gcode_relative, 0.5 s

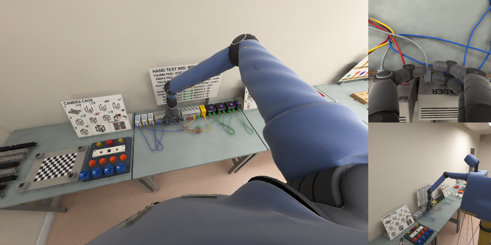R 785 -56 44, 0 5 -100, 0 100 5, 12, tips 0 -18 158, 15 16 160, -15 16 160. Base. Head -12 52. Camera 132 -20 880, 60 -13 -79, -21 -98 0

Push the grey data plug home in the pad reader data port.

G91 G1 X4.6 Y0.3 Z-0.7 A0.0 B0.0 C0.0 S11.4
